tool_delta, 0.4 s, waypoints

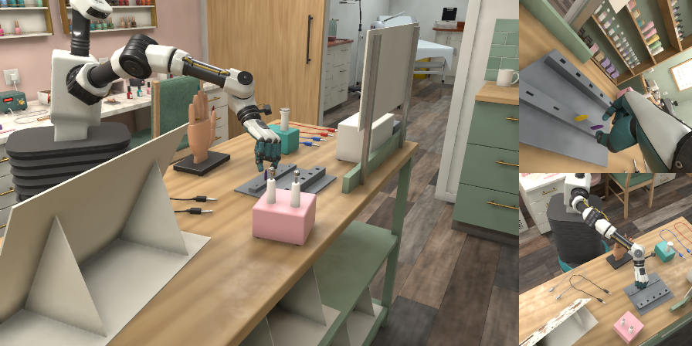R 22 446 1137, -7 96 -28, 74 -14 -66, 11, tips 15 28 124, 15 66 125, 7 43 74, -10 40 66, -21 39 60. Base. Camera 503, 0 38 93, 100 -1 0

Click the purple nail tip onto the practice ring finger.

R500499503500500500496t500504500i500496500m500500499r500500500l500500500 B500500500
